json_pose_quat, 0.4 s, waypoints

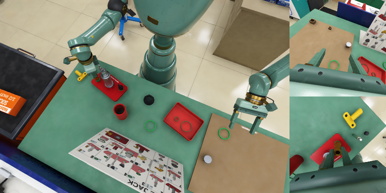R 463 -142 100, 0 0 -100, -50 -86 0, 23. L 312 584 164, 74 27 -62, 35 -94 0, 76. Base. Camera 660 321 853, -30 -21 -93, -58 81 1
{"right": {"position": [0.463, -0.142, 0.100], "rotation": [0.002, -0.965, 0.261, 0.001], "gripper": 0.023}, "left": {"position": [0.312, 0.584, 0.164], "rotation": [0.078, -0.885, -0.157, -0.431], "gripper": 0.076}, "base": [0.000, 0.000, 0.000]}

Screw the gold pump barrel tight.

{"right": {"position": [0.463, -0.142, 0.094], "rotation": [0.002, -0.965, 0.261, 0.000], "gripper": 0.001}, "left": {"position": [0.312, 0.583, 0.163]}}
